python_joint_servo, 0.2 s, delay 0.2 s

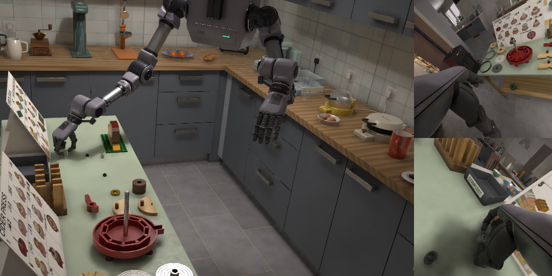R joints 24 13 47 7 -35 8, 583 -421 850, 0 0 -100, 97 -24 0, 15, tips 15 25 109, 23 68 110, 5 44 74, -11 40 66, -27 38 60. L joints 31 27 97 27 -90 3, 593 425 1179, 0 0 -100, -100 0 0, 96, tips 15 12 123, 26 -105 124, 5 -106 125, -16 -106 122, -40 -102 103. Torso joints 794. Base. Camera 1920 757 1730, -85 -34 -40, -41 91 10
right.servo_j([0.424, 0.219, 0.821, 0.117, -0.619, 0.143])
right.gripper.move(0.015)
right.move_thumb(0.015, 0.025, 0.109)
right.move_index(0.023, 0.068, 0.110)
right.move_middle(0.005, 0.044, 0.074)
right.move_ring(-0.011, 0.040, 0.066)
right.move_little(-0.027, 0.038, 0.060)
left.servo_j([0.533, 0.475, 1.692, 0.472, -1.567, 0.055])
left.gripper.move(0.096)
left.move_thumb(0.015, 0.012, 0.123)
left.move_index(0.026, -0.105, 0.124)
left.move_middle(0.005, -0.106, 0.125)
left.move_ring(-0.016, -0.106, 0.122)
left.move_little(-0.040, -0.102, 0.103)
torso.move(0.794)
base.move(0.000, 0.000, 0.000)

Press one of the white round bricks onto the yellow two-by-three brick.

right.servo_j([0.433, 0.216, 0.791, 0.116, -0.597, 0.140])
right.move_thumb(0.016, 0.026, 0.109)
